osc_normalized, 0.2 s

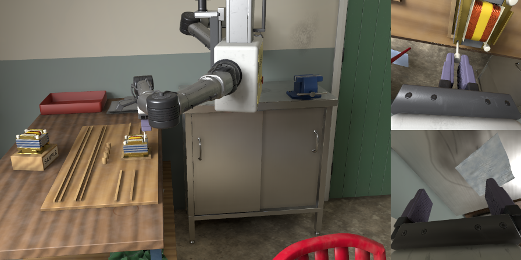R 48 -623 283, 0 0 -100, 0 100 0, 94. L 337 302 142, -1 1 -100, 29 -96 -2, 10. Base. Camera -196 1794 703, 20 -92 -35, -98 -21 -2

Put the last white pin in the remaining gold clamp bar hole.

[0.000, 0.000, 0.000, 0.000, 0.000, 0.000, -1.00, 0.006, 0.000, -0.024, 0.000, 0.000, 0.000, 1.00, 0.000, 0.000, 0.000]
